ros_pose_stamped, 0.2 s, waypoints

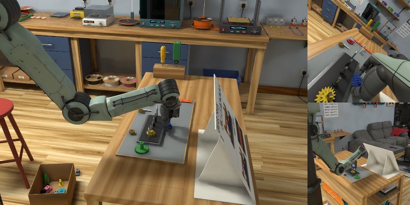R 639 -156 40, 2 1 -100, 68 73 2, 25, tips 20 26 148, 19 87 149, 8 54 76, -13 51 68. Base. Camera -8 -1076 740, 47 75 -47, 85 -52 1
pose: {position: {x: 0.6389, y: -0.1563, z: 0.0398}, orientation: {x: 0.367, y: 0.930, z: 0.009, w: 0.008}}
gripper: {position: 0.0250}
thumb: {thumb_x: 0.0195, thumb_y: 0.0262, thumb_z: 0.1484}
index: {index_x: 0.0194, index_y: 0.0869, index_z: 0.1494}
middle: {middle_x: 0.0084, middle_y: 0.0536, middle_z: 0.0757}
ring: {ring_x: -0.0133, ring_y: 0.0507, ring_z: 0.0679}
base: {forward: 0.0000, left: 0.0000, turn_left: 0.000}

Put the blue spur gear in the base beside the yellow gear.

pose: {position: {x: 0.6401, y: -0.1557, z: 0.0447}, orientation: {x: 0.367, y: 0.930, z: 0.010, w: 0.007}}
gripper: {position: 0.0098}
thumb: {thumb_x: 0.0204, thumb_y: 0.0367, thumb_z: 0.1465}
index: {index_x: 0.0207, index_y: 0.0761, index_z: 0.1475}
middle: {middle_x: 0.0084, middle_y: 0.0536, middle_z: 0.0753}
ring: {ring_x: -0.0133, ring_y: 0.0503, ring_z: 0.0682}
base: {forward: -0.0003, left: 0.0000, turn_left: 0.000}
